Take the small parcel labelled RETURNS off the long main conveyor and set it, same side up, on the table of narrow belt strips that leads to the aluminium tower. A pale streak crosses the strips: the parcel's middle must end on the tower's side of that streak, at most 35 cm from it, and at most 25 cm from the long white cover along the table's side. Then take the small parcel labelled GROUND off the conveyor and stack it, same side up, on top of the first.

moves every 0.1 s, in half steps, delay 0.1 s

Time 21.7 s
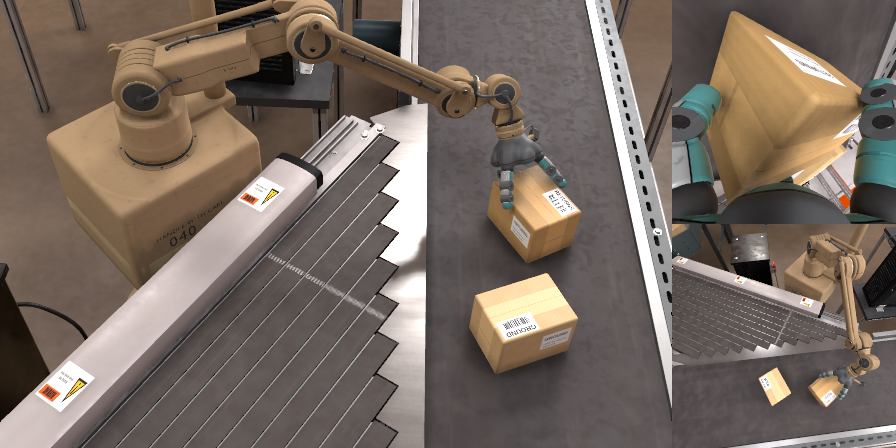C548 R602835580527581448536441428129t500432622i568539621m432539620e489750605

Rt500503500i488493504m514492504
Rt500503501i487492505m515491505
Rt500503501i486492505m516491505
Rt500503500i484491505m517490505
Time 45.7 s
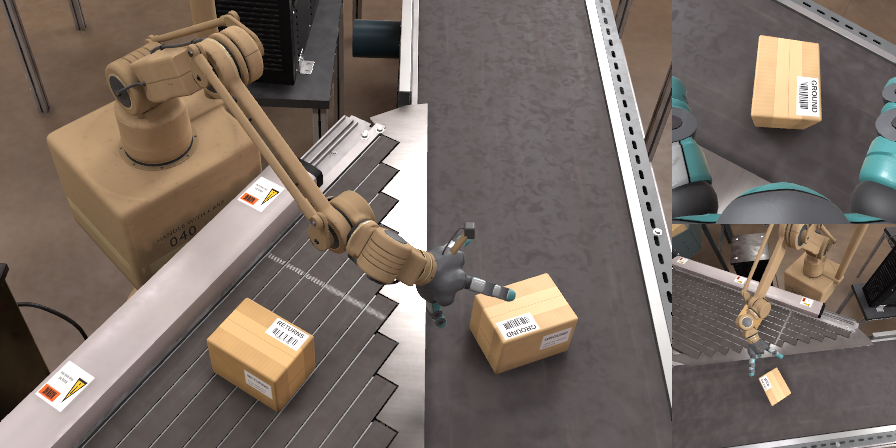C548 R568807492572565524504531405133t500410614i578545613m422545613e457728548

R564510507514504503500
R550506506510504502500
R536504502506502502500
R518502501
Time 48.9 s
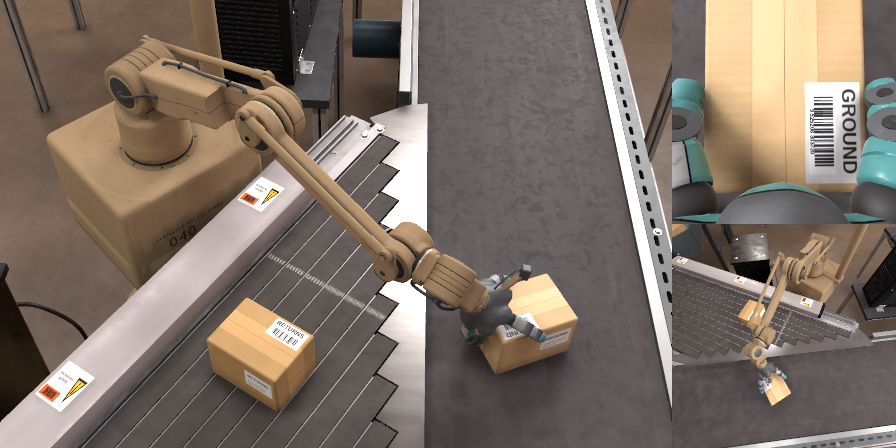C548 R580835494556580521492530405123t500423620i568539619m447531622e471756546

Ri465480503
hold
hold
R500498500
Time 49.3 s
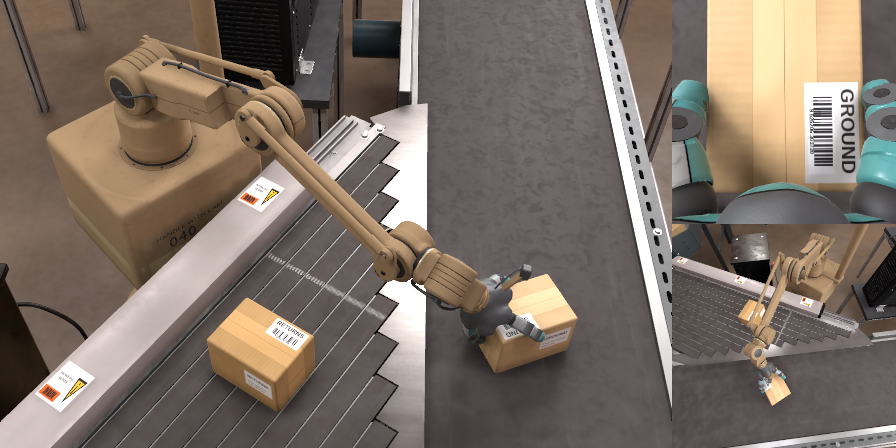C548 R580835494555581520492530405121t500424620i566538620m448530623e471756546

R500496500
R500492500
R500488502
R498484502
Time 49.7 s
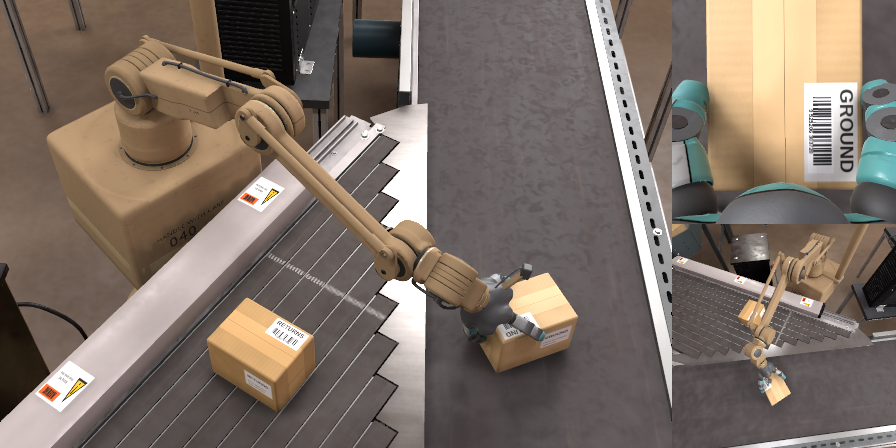C548 R580833494555581520492529405117t500425621i566538620m452528623e471755547

R496480502i467480502m517491498
R494476502
R492470504t500524504i467479502m515492498
R492468504i467479502m515492498
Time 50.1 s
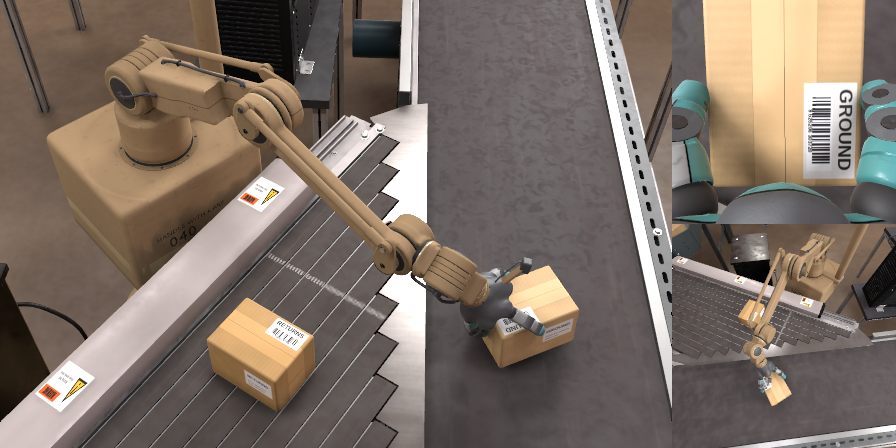C548 R580829495556581520492529405116t500425621i566538620m453527623e470751547

R492468504i467479502m515492498
R496480502i467479502m515492498
Ri468478502m515492498
Rt501524503i468478502m515492498
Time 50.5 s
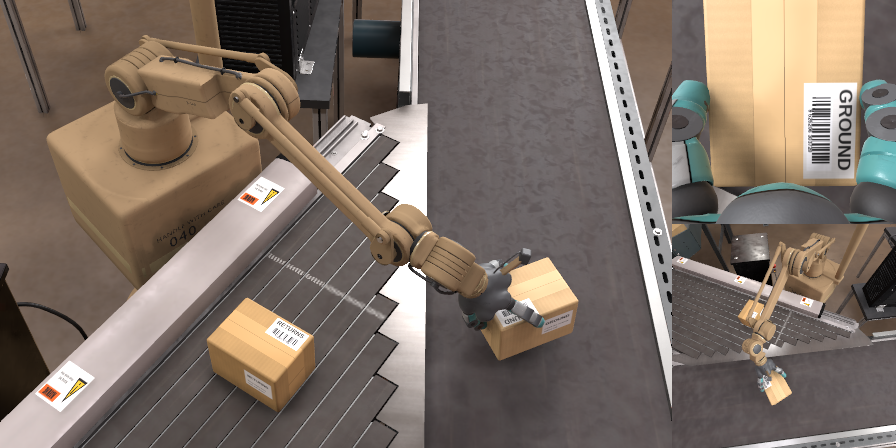C548 R579825495556581520492529405116t500425621i566538620m453527623e469747548

Rt501524503i468478502m515492498
R494494500t501523503i468478502m515492498
R482488501t501523503i469478502m515492498
R468482500500504498500t501523504i469477502m515492498
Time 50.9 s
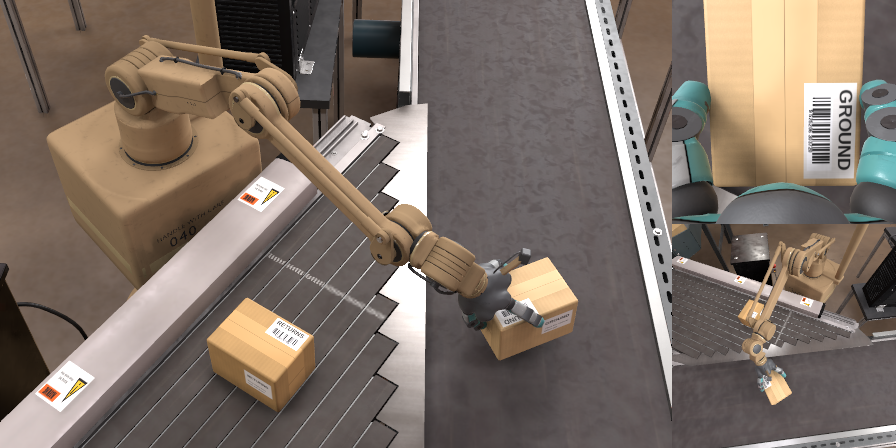C548 R578824495556581520492529405115t500426621i565538620m453527623e468745548

R452474496502506496500t501523504i469477502m515492498
R440468495502508494500t501523504i469477502m515492498
R428460494504512492500t501523503i469476501m515493498
R418456494503516488500t501523503i469476501m515493498
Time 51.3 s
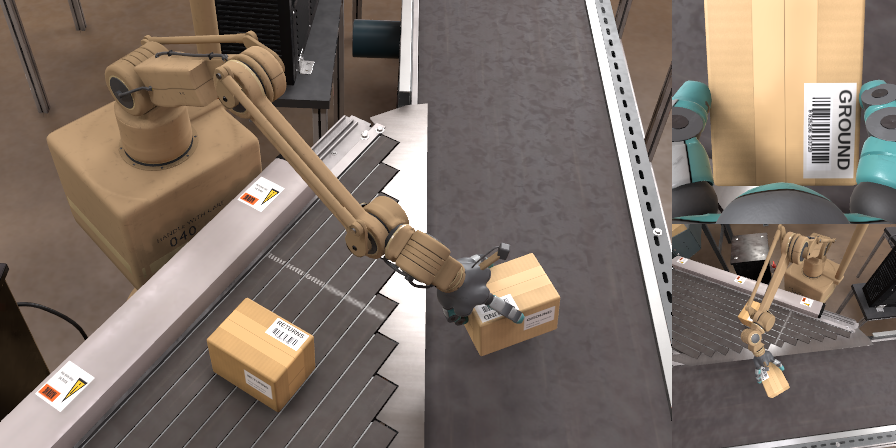C548 R563817494561577516486531406115t500426621i565538620m453527623e461731549

R410454492503520484500t501523503i470477502m514493498
R403454491503522484500t501522503i471477502m514493498
R399454489503522486500t501522503i471477502m514493498
R399456489502524490500t501523503i470476501m514493498
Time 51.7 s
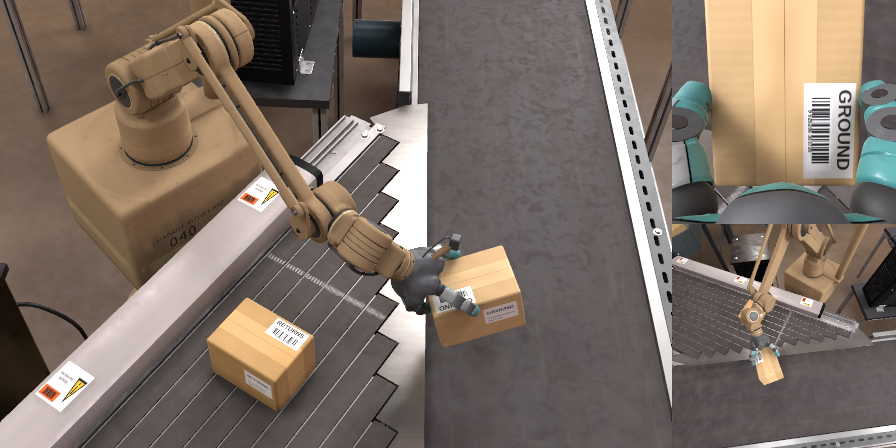C548 R545809492571570508476535409114t500427621i565537620m453527623e447715553

R401458489500526496500t501523503i469476501m514493498
R401458491500526498500t501523503i470476502m513494499
R399460489500528500500t501522503i471476502m513494499
R397464487500528500500t501523503i471476502m513494499
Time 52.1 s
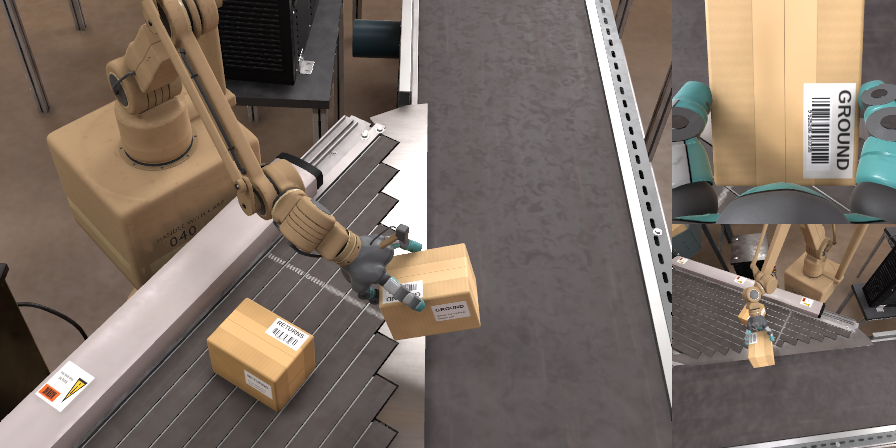C548 R523800490572569493459535416114t500427621i565537620m453527623e434702560

R397466487500528500500t502523503i471476502m513494499
R397468487498528500500t502523503i471476502m513494499
R397472489500526504500t502523503i471476502m513494499
R397474487500526506500t502523503i471476502m513494499
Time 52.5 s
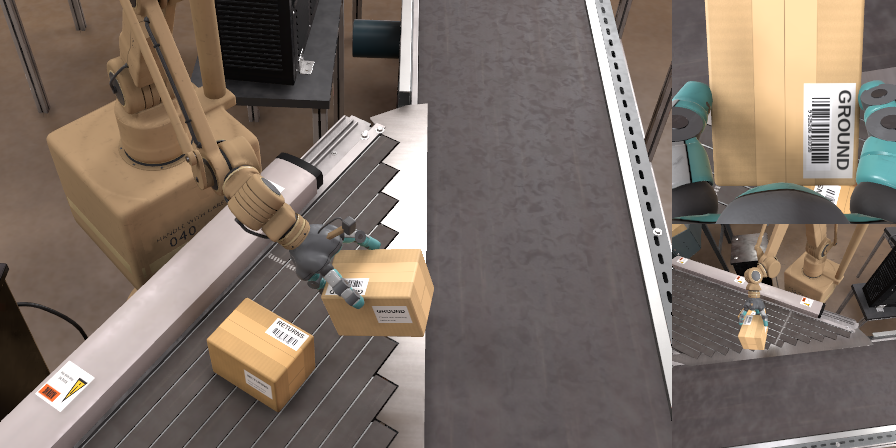C548 R501794487569569479442535426114t500427621i565537620m453527623e421694569

R395478485505526514500t502522503i471476502m512494499
R395482487507524520500t502523503i471476502m512495499
R399488487509520522500t502523503i471475502m512495499
R405494487511518521500t502523503i471475502m512495499
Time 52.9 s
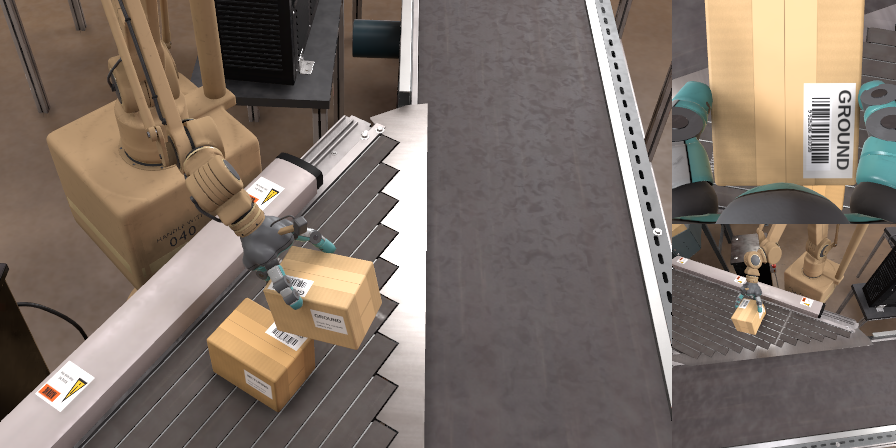C548 R478790485555578472427530439114t500427621i565537620m453527623e413689578

R415502486509516520500t502522503i471475502m512495499
R425510490507512516500t502522503i472475502m512495499
R437518491505510512500t502522503i472475502m511495499
R450526492504508508500t502523503i471475501m511496499
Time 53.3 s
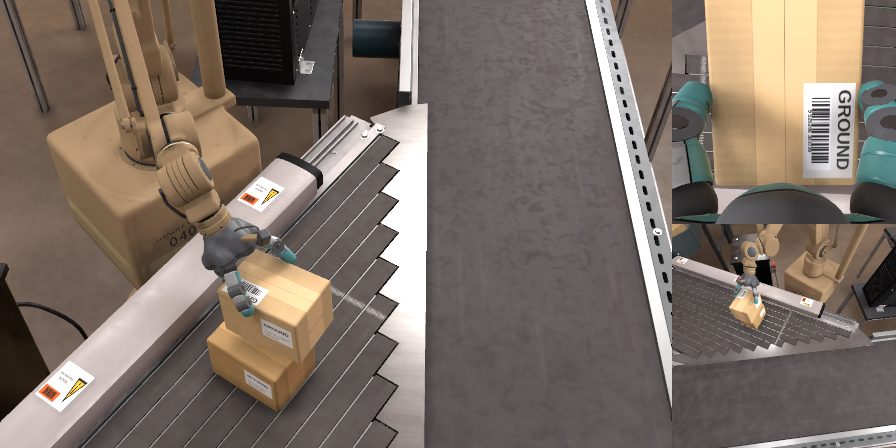C548 R462792483543586472418524448114t500427621i565537620m453527623e410688580

R468532494t502523503i471475501m511496499
R480532495t502522503i472475501m511496499
R490526498t502522503i472475501m511496499
R496518500t502522503i472475501m510496499
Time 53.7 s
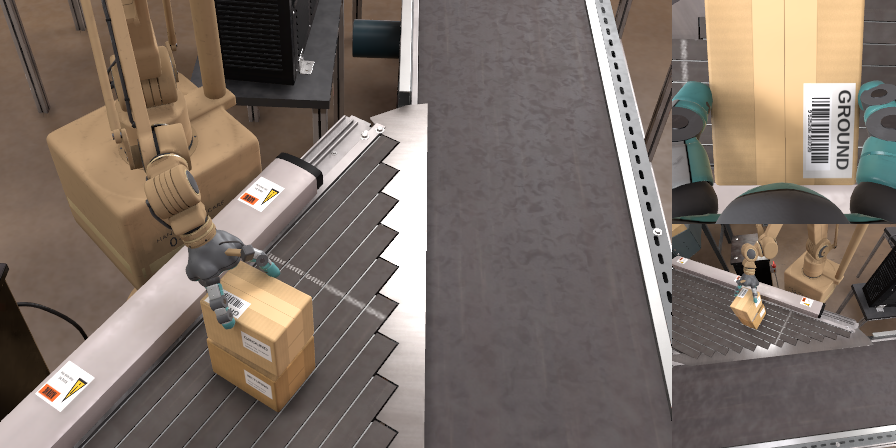C548 R457800482541587472417524450113t500427621i564537620m453527623e410690575

R500508500t502522503i472475501m510496499
Rt502522503i472475501m510496499
Rt502522503i472474501m510497499
Rt502522503i473474501m510497499
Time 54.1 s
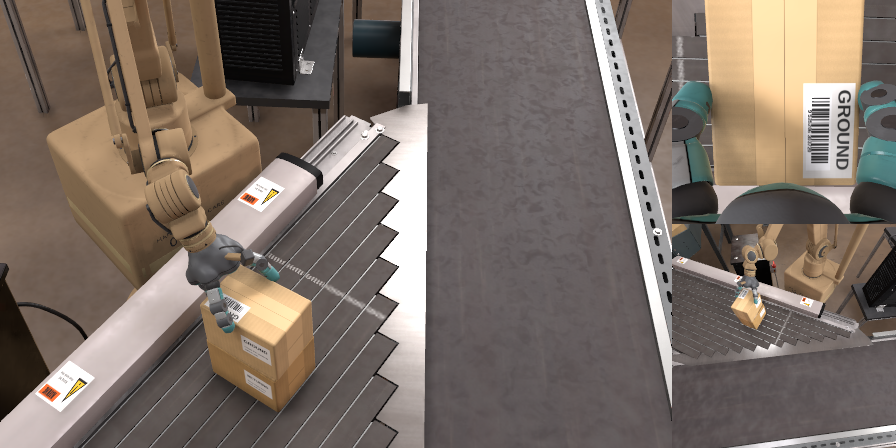C548 R457801482541587472417524450113t500427621i564537620m453527623e410690574

Rt502522503i473474501m509497499
Rt502522503i473474502m509497500
Rt501511502i485489503m505498500
Rt500499500i499500500m501500500
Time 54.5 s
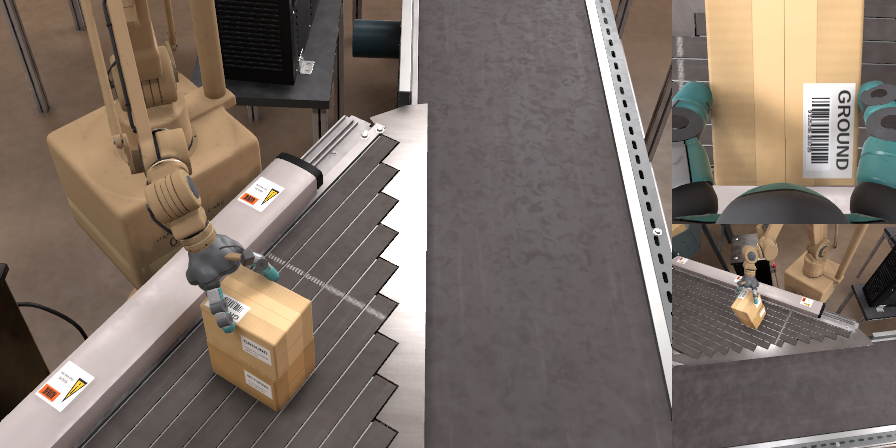C548 R457801482541587472417524450114t500427621i564537620m453527623e410690574

Ri501500500m499500500
R498496500
Rt500501501i500500501m499501500
R500496502t500500501
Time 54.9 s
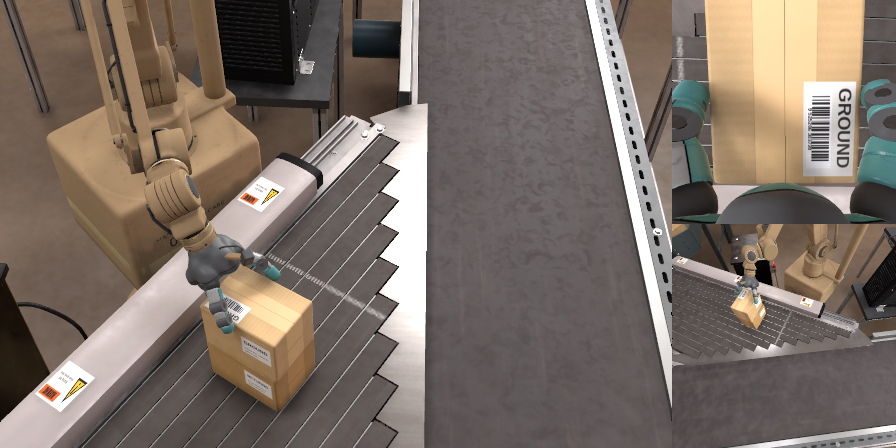C548 R457800482541587472417524450118t500424621i568539619m452528623e410690574

R498488504t500496499i502501500m495503501
R494474504t500490496i506504498m483510499
R488460507498500498500t500487494i509505495m477514494
R485448511t500488493i509505494m478513491
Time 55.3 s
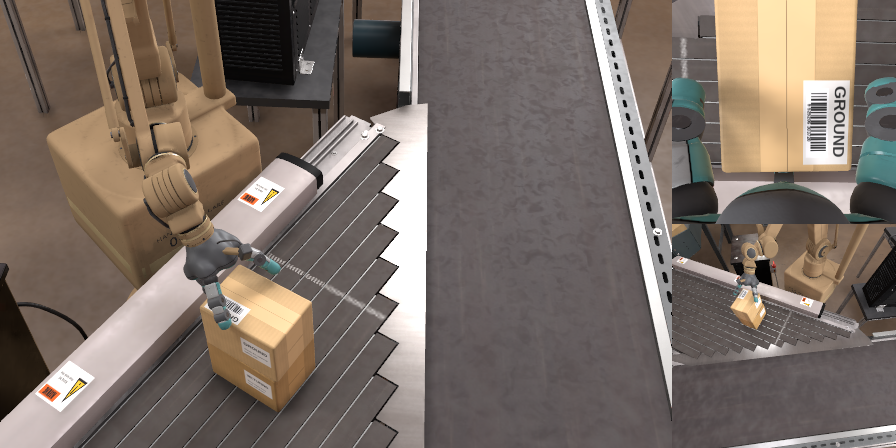C548 R455794483542586471417524450133t500414617i574543617m435538622e409689579

R481442513494500492500t500493495i505503496m485509491
R479440515487500483500t500498498
R477444517485500477500m495503496
R477450515485500477500
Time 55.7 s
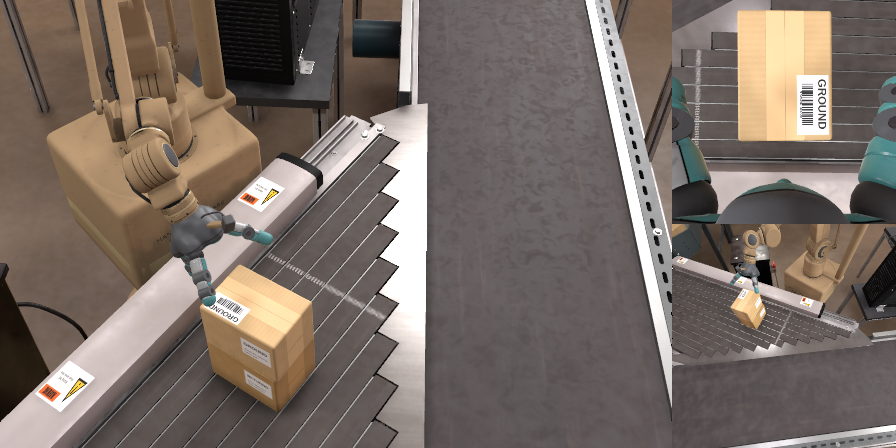C548 R451783486550579465419529448133t500410614i578545614m424544615e404686592

R479458513485500479500
R481462513487500481500
R483466513489500485500
R483470513491500488500
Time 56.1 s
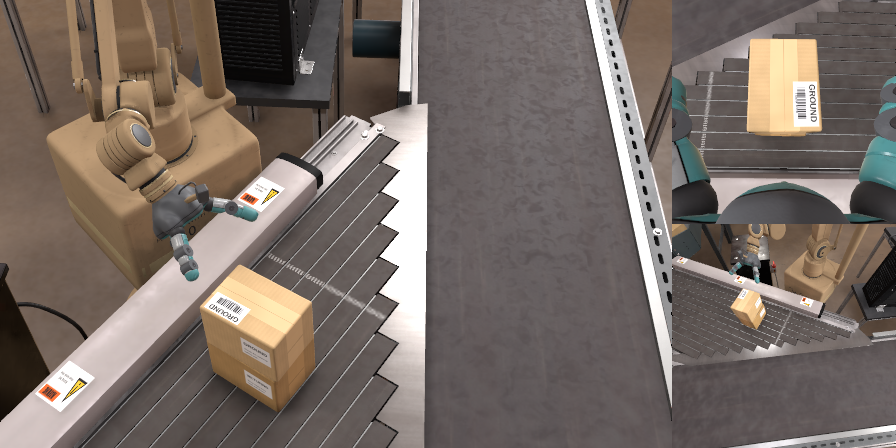C548 R447774489561568458424534445133t500410614i578545614m423545614e402685602

R486478509494500492500
hold
R500498500500500498500
hold
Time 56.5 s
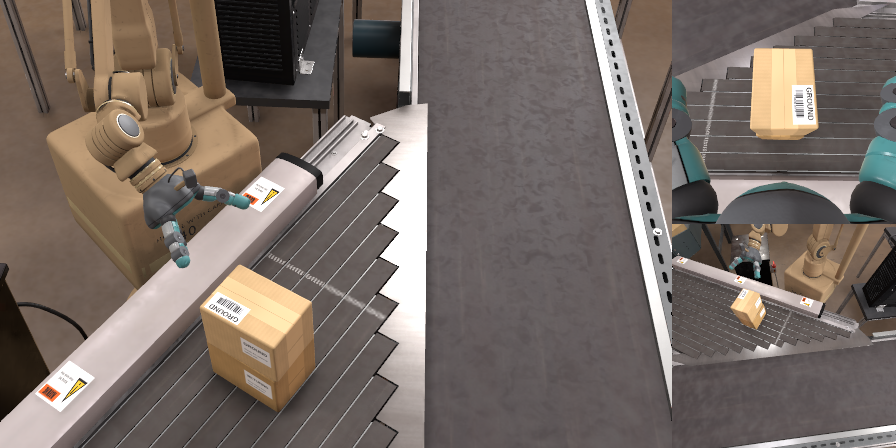C548 R445771490563564457425536444133t500410614i578545614m423545614e401685605

hold
hold
hold
hold
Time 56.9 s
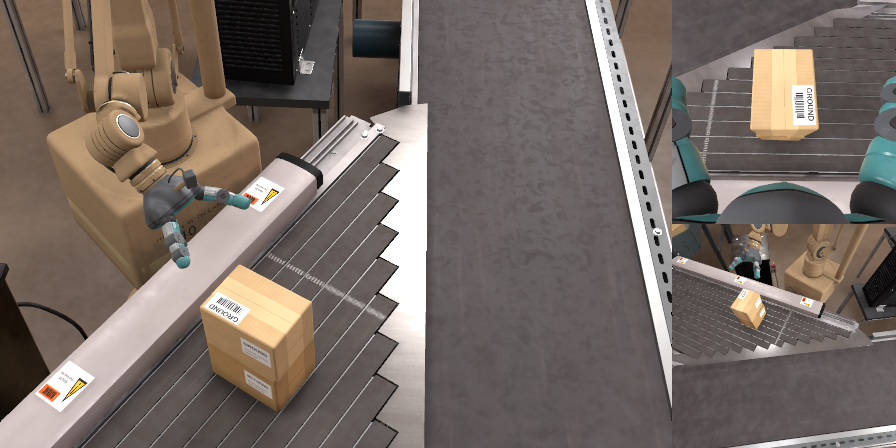C548 R445771490563564457425536444133t500410614i578545614m423545614e401685605

hold
hold
hold
hold
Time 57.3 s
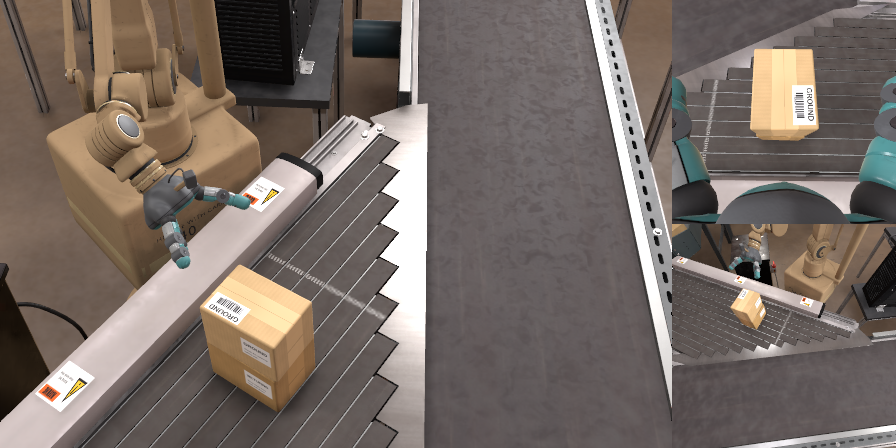C548 R445771490563564457425536444133t500410614i578545614m423545614e401685605

hold
hold
hold
hold
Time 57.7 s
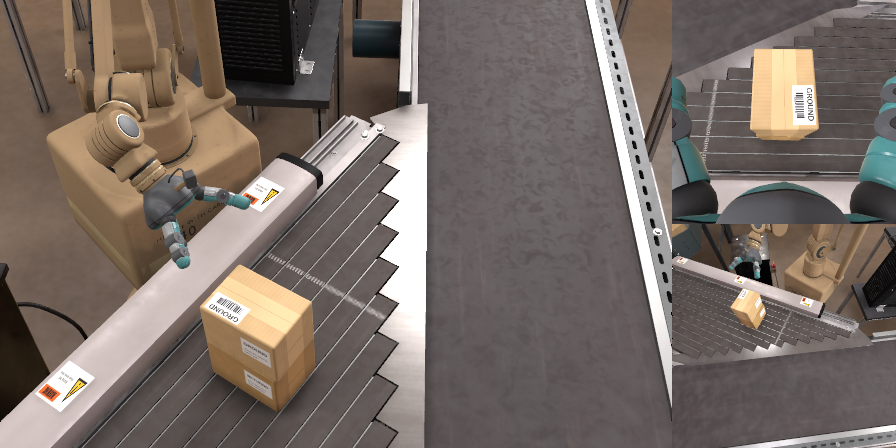C548 R445771490563564457425536444133t500410614i578545614m423545614e401685605

hold
hold
hold
hold
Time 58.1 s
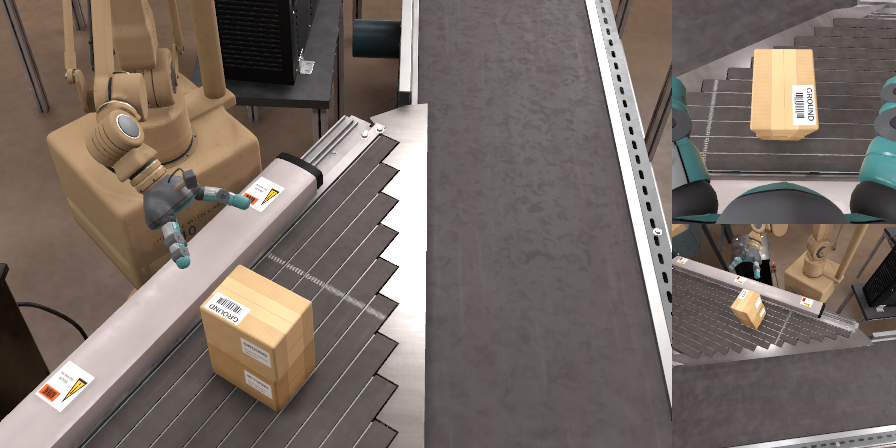C548 R445771490563564457425536444133t500410614i578545614m423545614e401685605

done
